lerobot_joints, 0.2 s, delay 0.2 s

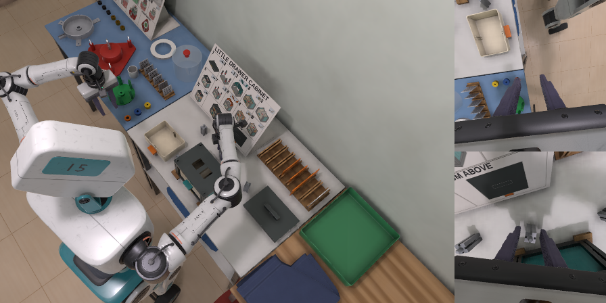R joints 89 6 -104 53 -82 79 80, 578 -56 44, -1 0 -100, -56 -83 0, 44. L joints 115 75 -90 119 -72 107 -54, 350 340 247, 0 0 -100, -98 18 0, 44. Torso joints 344. Base. Camera 30 -464 1402, 37 26 -89, 65 -76 5
{"right_j1.pos": 89.2, "right_j2.pos": 6.0, "right_j3.pos": -103.8, "right_j4.pos": 52.6, "right_j5.pos": -81.7, "right_j6.pos": 78.6, "right_j7.pos": 80.1, "right_grip.pos": 35, "left_j1.pos": 114.6, "left_j2.pos": 74.9, "left_j3.pos": -90.0, "left_j4.pos": 119.1, "left_j5.pos": -72.3, "left_j6.pos": 107.3, "left_j7.pos": -53.7, "left_grip.pos": 34, "t1.pos": 344.0, "forward.pos": 0.0, "left.pos": 0.0, "turn_left.pos": 0.0}

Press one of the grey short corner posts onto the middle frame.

{"right_j1.pos": 88.9, "right_j2.pos": 6.0, "right_j3.pos": -103.9, "right_j4.pos": 52.6, "right_j5.pos": -82.0, "right_j6.pos": 78.2, "right_j7.pos": 80.1, "right_grip.pos": 3, "left_j1.pos": 114.6, "left_j2.pos": 74.9, "left_j3.pos": -90.0, "left_j4.pos": 119.0, "left_j5.pos": -72.3, "left_j6.pos": 107.3, "left_j7.pos": -53.7, "left_grip.pos": 34, "t1.pos": 344.0, "forward.pos": 0.0, "left.pos": 0.0, "turn_left.pos": 0.0}
